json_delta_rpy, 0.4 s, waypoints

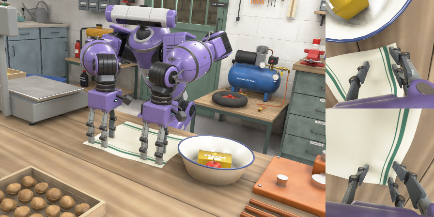R 681 236 821, 0 0 -100, 100 9 0, 65. L 663 440 821, 0 0 -100, 100 9 0, 65. Camera 1435 913 1264, -81 -49 -31, -53 84 7

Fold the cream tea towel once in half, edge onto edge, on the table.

{"right": {"position": {"x": 0.1, "y": 0.4, "z": -3.7}, "rotation": {"roll": 0.0, "pitch": -0.1, "yaw": 0.0}}, "left": {"position": {"x": 0.0, "y": -0.1, "z": -3.7}, "rotation": {"roll": 0.2, "pitch": 0.2, "yaw": 0.0}}}
